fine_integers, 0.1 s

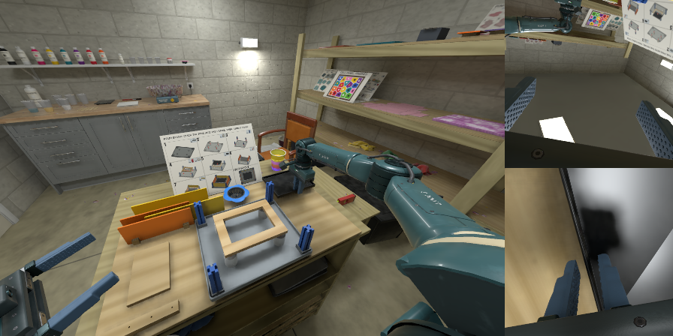R 565 -447 50, 0 0 -100, 100 2 0, 22. L 367 155 242, 49 -87 7, 87 49 0, 110. Base. Head -23 33. Camera 111 -35 536, 77 -33 -54, -39 -92 0
56517,-44688,5044,-22038,-22389,67,2155,36656,15546,24205,7867,13501,-8390,11000,0,0,0,-4004,5733

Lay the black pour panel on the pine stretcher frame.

56551,-44603,5041,-22033,-22401,55,0,36654,15550,24205,7866,13500,-8390,11000,-11,-11,0,-4004,5733
